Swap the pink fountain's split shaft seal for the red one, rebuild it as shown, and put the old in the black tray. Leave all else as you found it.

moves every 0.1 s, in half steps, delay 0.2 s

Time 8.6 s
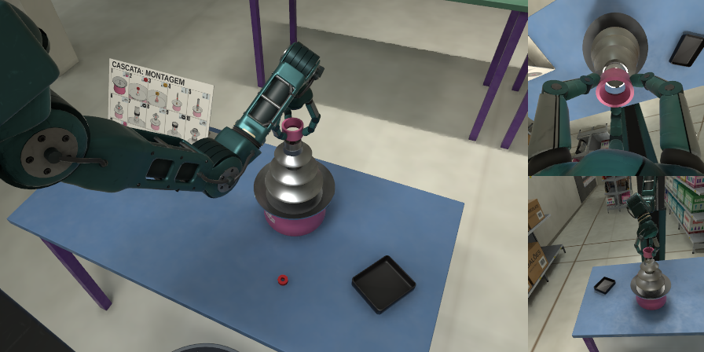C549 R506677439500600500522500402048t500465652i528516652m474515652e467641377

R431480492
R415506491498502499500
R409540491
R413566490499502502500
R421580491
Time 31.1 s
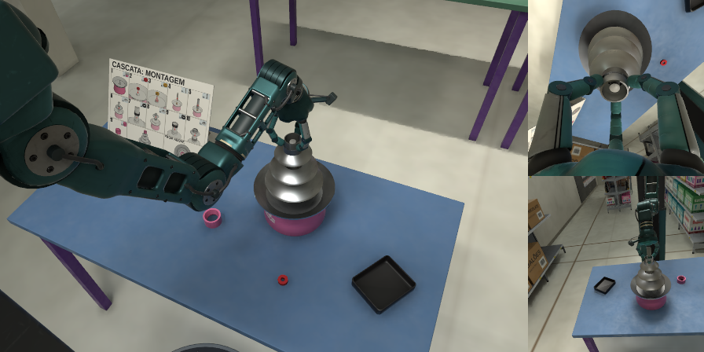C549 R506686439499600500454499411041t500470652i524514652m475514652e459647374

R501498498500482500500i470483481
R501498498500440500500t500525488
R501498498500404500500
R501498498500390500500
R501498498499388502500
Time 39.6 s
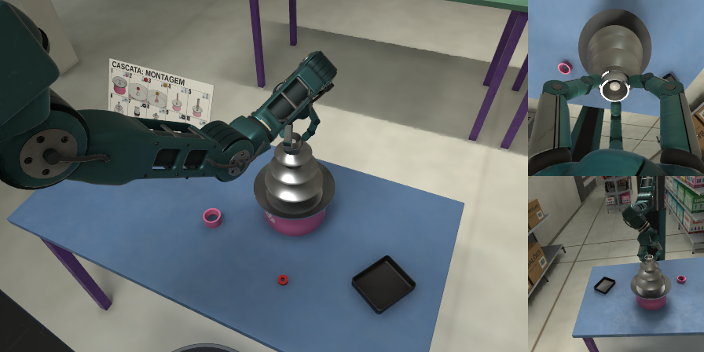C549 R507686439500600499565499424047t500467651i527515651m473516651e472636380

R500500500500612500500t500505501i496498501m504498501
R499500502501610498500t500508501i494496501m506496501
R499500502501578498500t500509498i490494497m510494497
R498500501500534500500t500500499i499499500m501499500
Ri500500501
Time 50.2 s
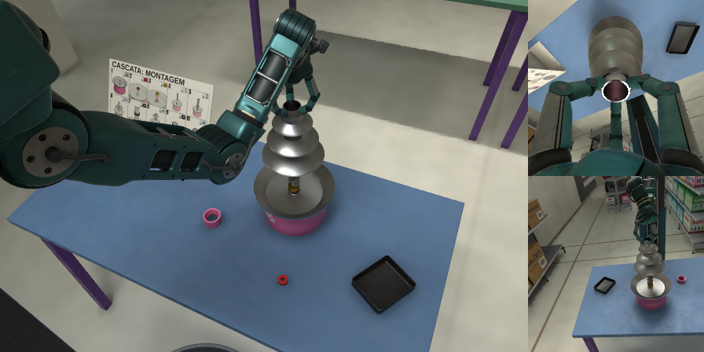C549 R506660440500600499510499400037t500473651i523513651m477513651e470637381

R498418499500534500500
R498424499500524500500
R498436499
R499448498
R496460499
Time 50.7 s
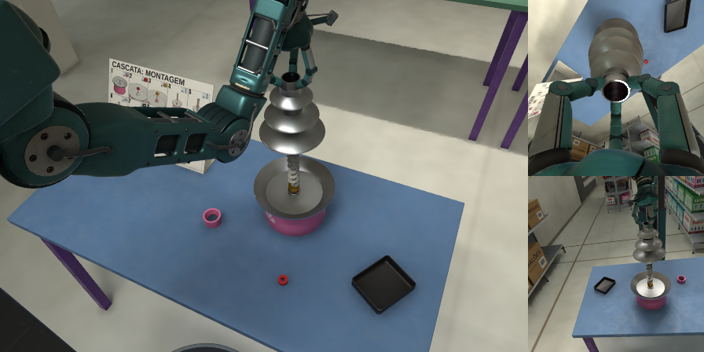C549 R506638440500600500478500402037t500473651i523513651m477513651e473629387

R479462508498498499500
R458462521500494500500
R435478528500492500500
R419502526500492500500
R416532508500494500500
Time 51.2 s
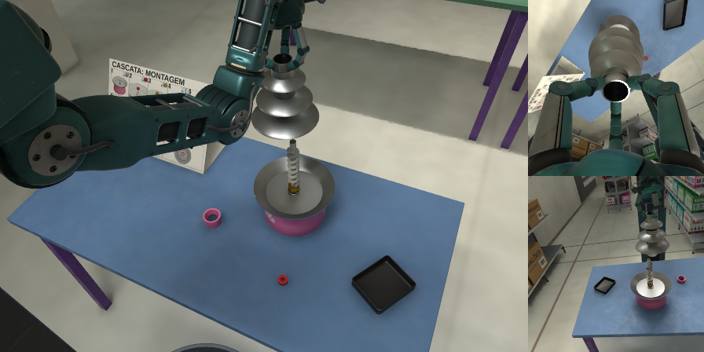C549 R501629443500600500481500402037t500473651i523513651m477513651e473623393

R422550487500494500500
R437562468
R448568457499496502500
R456570453
R461568450
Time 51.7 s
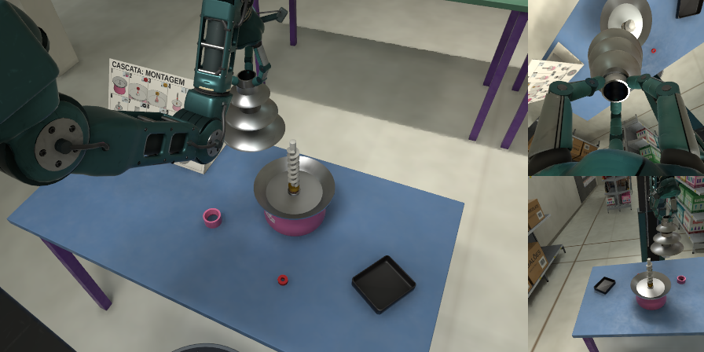C549 R481641441500600499486500401037t500473651i523513651m477513651e460634391

R461570449
R463572443
R464572439
R466570440
R470574441
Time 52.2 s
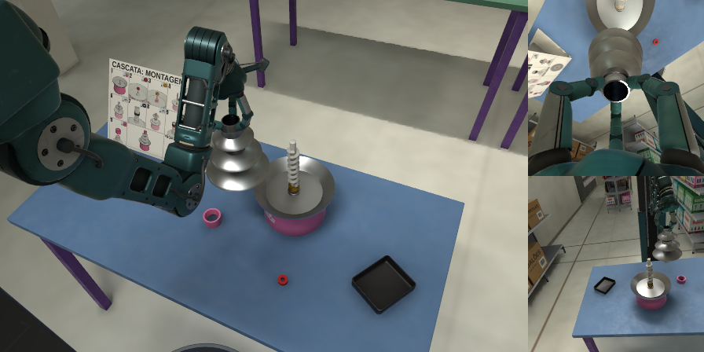C549 R470661428500600499487499401037t500473651i523513651m477513651e449651373

R477576445
R480580448
R482580451500502500500
R484582455
R488582459500502500500
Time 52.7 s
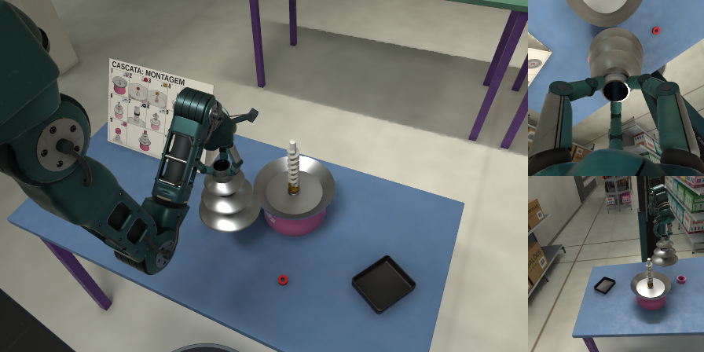C549 R463683413500600499487499401037t500473651i523513651m477513651e436661350

R491580468500502500500
R494574477500504500500
R497556489
R497536495
R499522498
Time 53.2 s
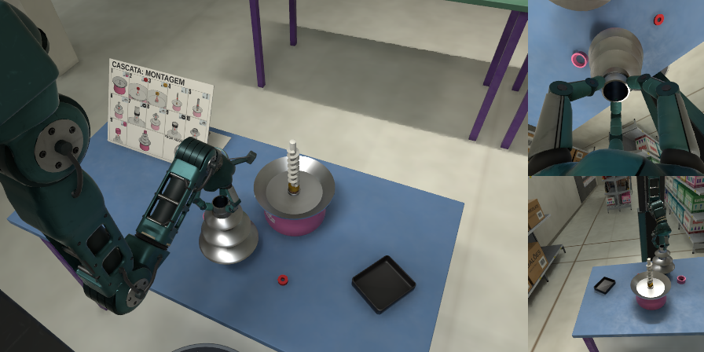C549 R460705404499600499484498401037t500473651i523513651m477513651e427662332

R499518498
R498516499
R498514499
R500506500
hold
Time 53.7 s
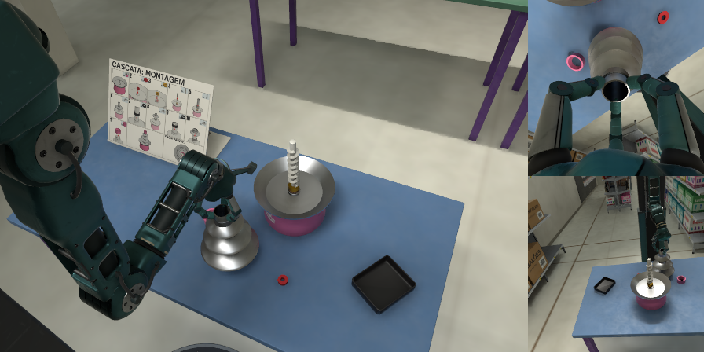C549 R460712404499600499484499401037t500473651i523513651m477513651e426662330

hold
R500502500
R498504501
Rt500524489i470482481m530482481
hold
hold
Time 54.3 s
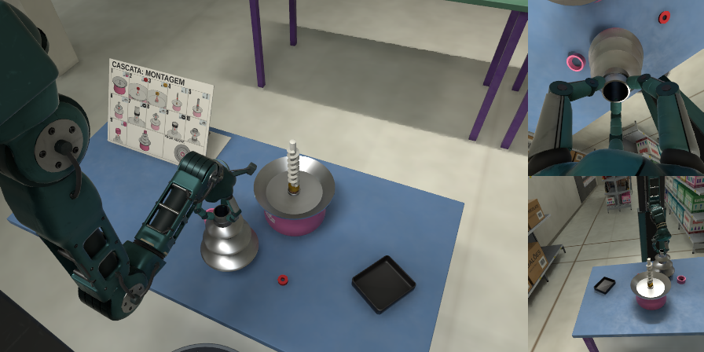C549 R460712404499600499484499401037t500473651i523513651m477513651e426662330

R500506500t500518492i477486487m523486487
Rt500506498i491495497m508495497
R500506500500500500500t500499500i500500501m500500501
R500504500t500499500i501501500m499500500
R500494500t500498500i501501500m499501500
R500480500t500498500i501501500m499501500
R502470501t500494500i505503500m495503500
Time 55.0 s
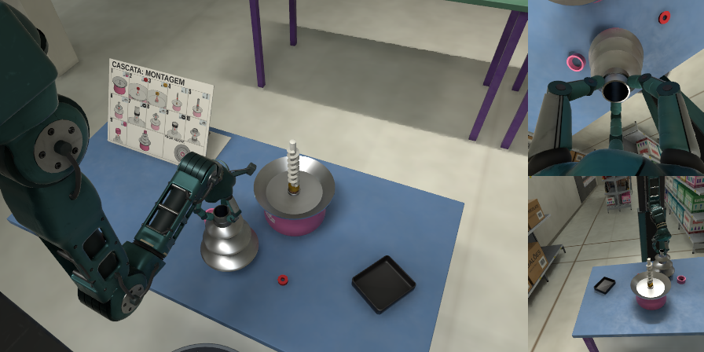C549 R460712404500600499484499401041t500471651i525514652m475514652e425662330

R502464501i507504500m494504500
R507458504500496500500t500495501i506504501
R514450510500494500500t500497501m497502501
R530436526498492499500
R546426541498490499500
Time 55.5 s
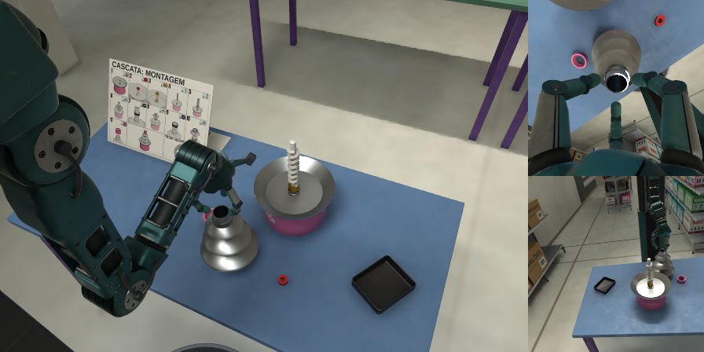C549 R461703405500600500486500401055t500465652i531518652m469518652e426662332

R558422549500490500500t500499500
R564426551499490502500t500502500i498499500m502499500
R568430552500490500500t500508500i493496500m507496500
R570434553500490500500t500503500i496498499m504498499
R573436556500488500500t500512497i484491495m516491495
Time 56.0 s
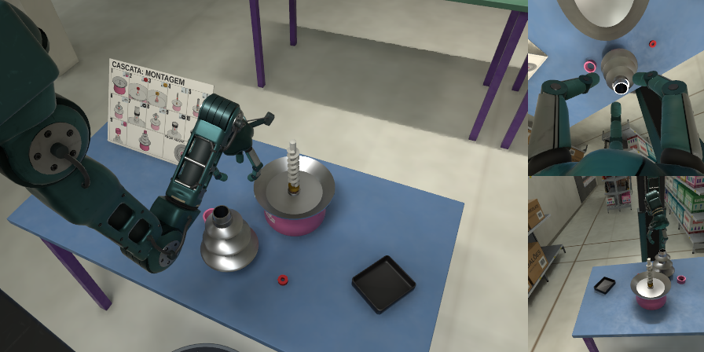C549 R475683416500600499494499400056t500464652i531518652m469518653e439660350

R580442560500488500500t500502500i497499500m503499500
R583462563500490500500t500503501i498499501m502499501
R583484563500490500500t500501501i499500501m501500501
R572512553501492498500t500514495i483490492m517490492
R557532540501492498500t500503499i497498499m503498499
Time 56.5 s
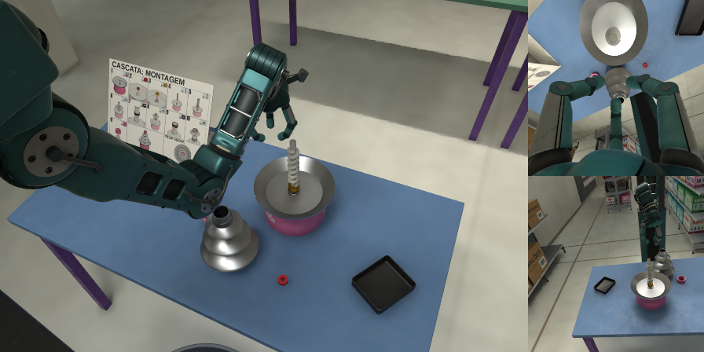C549 R496670432499600499505499400038t500472652i523513652m477513652e459649371

R533536523t500498501i503502502m496502502
R514532510
R501530502502500499500
R498528499
R498516499
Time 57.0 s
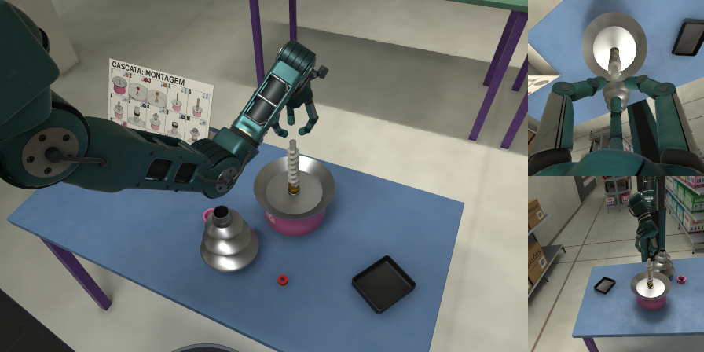C549 R507676439500600498509498400032t500475652i520512652m479512652e467641377

hold
R500502500
hold
R500502500
R499510502
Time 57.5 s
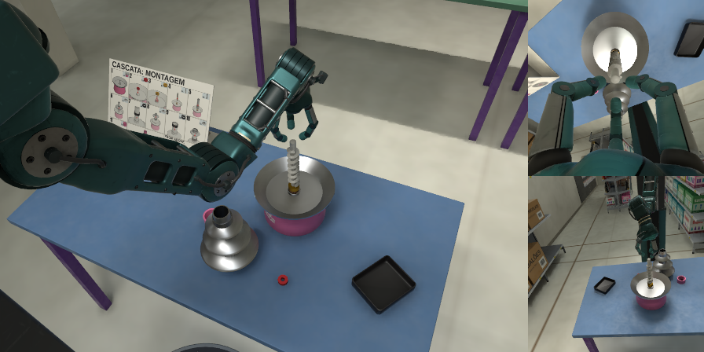C549 R506680439500600499509499400036t500474652i522513652m477513653e466643376

R501522504
R501534504
R499540502
R498534499
R498524499
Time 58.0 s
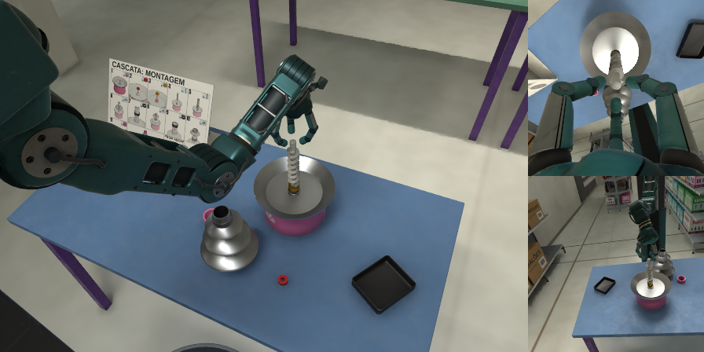C549 R507685440500600499509499400036t500474652i522513652m477513653e465643376

R498514499
hold
R500502500
Rt500502500i498499500m503499500
Rt500505500i496497500m504497500
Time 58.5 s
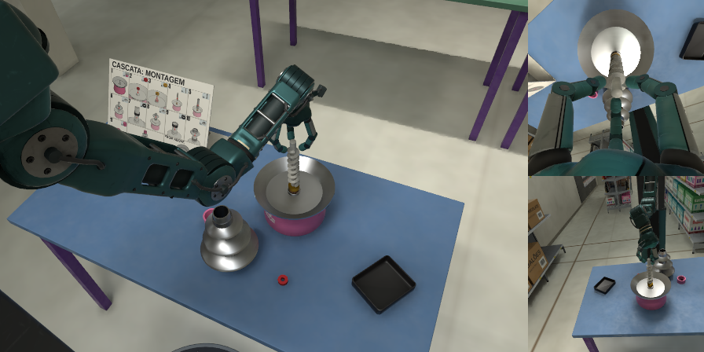C549 R506690440500600499509499400036t500474652i522513652m477513653e464644375

hold
Rt500505500i495497500m505497500
Rt500504500i495497500m505497500
Rt500504500
Rt500504500i495497500m505497500
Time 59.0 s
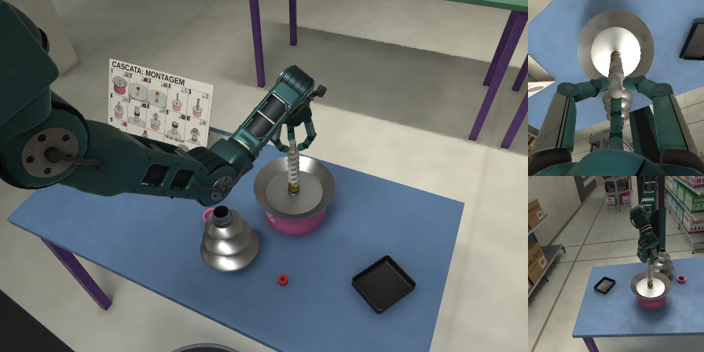C549 R506690440500600499509499400025t500479652i518510653m482510653e464644375

Rt500504500i495497500m505497500
Rt500504500i495497500m505497500
Rt500501500i499499499m501499499
Rt500506497i492495495m508495495
Rt500512494i484491490m516491490
Rt500516491i479488486m521488486
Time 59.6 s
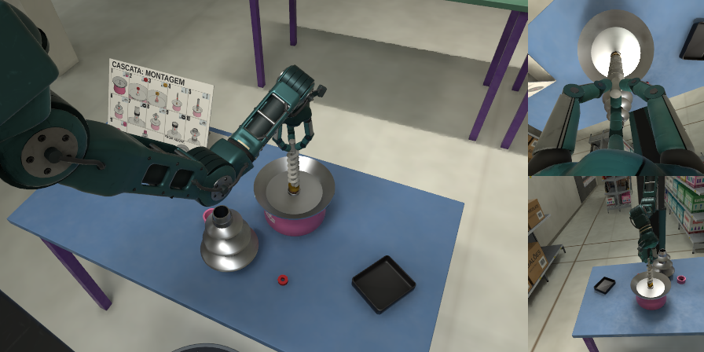C549 R506690440500600499509499400015t500484653i513507653m487508653e464644375

R500494500
R500490500m519489487
R500488500
R499490502
hold
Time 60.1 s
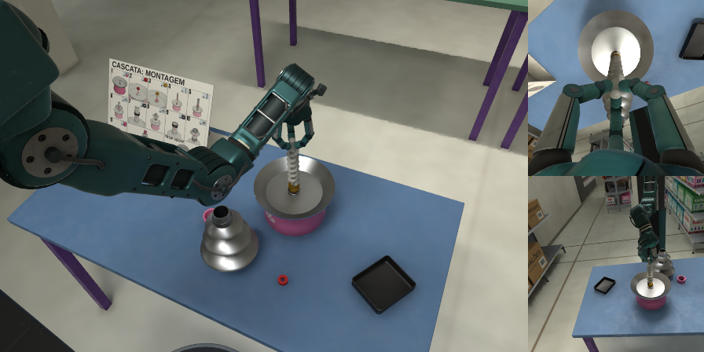C549 R506689440500600499509499400011t500485652i511507652m488507652e464644375

R500496500
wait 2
R500500500
hold
R500494500
R500482500
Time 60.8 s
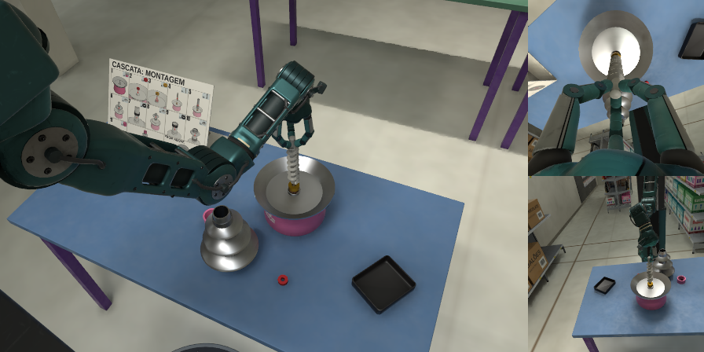C549 R506688440500600499509499400011t500485652i511507652m488507652e464644375

R502474501
R504472499
R509470492500502500500
R518460481500506500500
R534460462500506500500
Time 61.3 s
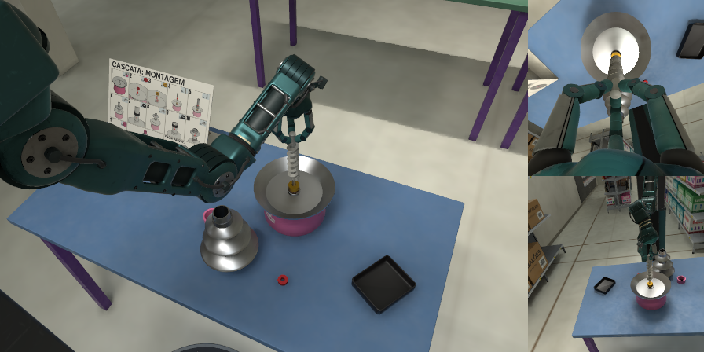C549 R507683440500600499509499400011t500485652i511507652m488507652e465643376

R553470441500506500500
R566488428
R575506427499504502500
R573530430
R563554436
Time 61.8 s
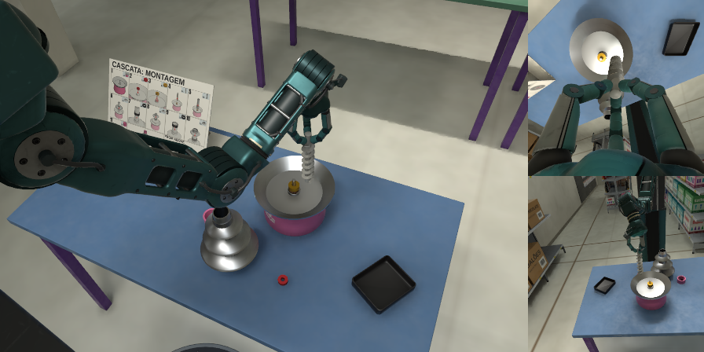C549 R517676428500600500505500400011t500485652i511507652m488507652e471642371

R542574444499498498500
R515588452499496498500
R482592457500494500500
R454586459500494500500
R448584465501494498500
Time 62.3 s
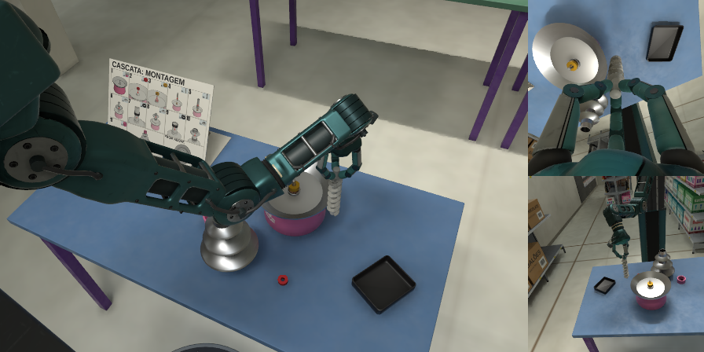C549 R531691412500600499505499400011t500485652i511507652m488507652e475644362

R459582471501494498500
R475574480
R489562488
R498546493
R501534496
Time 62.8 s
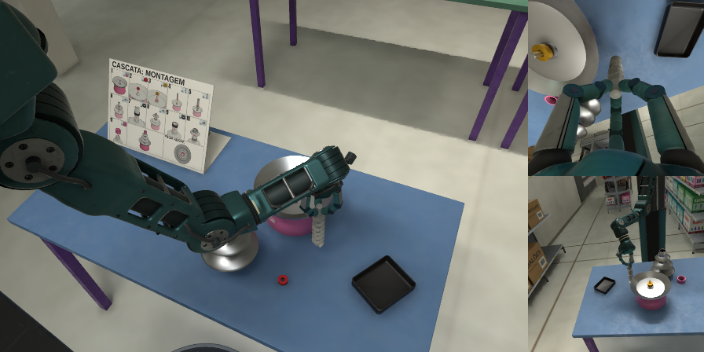C549 R520713403500600499510499400011t500485652i511507652m488507652e464652355

R500524500i481488488m518489489
R500518500
R500512500
R500506500
hold
